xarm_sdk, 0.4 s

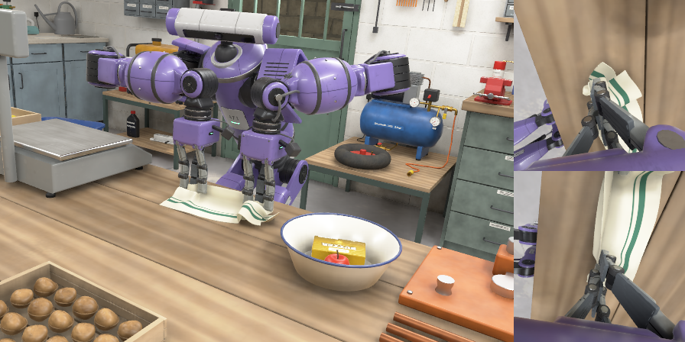R 527 188 837, 4 0 -100, 100 8 4, 0. L 511 368 837, 5 0 -100, 100 7 5, 0. Camera 1435 913 1264, -81 -49 -31, -53 84 7
right.set_servo_cartesian([527.4, 188.2, 837.4, 177.6, 0.0, 94.3])
right.set_gripper_position(0)
left.set_servo_cartesian([510.8, 367.8, 837.4, 177.3, 0.3, 94.3])
left.set_gripper_position(0)

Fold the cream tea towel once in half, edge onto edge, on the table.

right.set_servo_cartesian([518.8, 187.0, 838.8, 162.7, 0.1, 94.3])
left.set_servo_cartesian([501.4, 368.3, 837.1, 162.8, 0.2, 94.3])
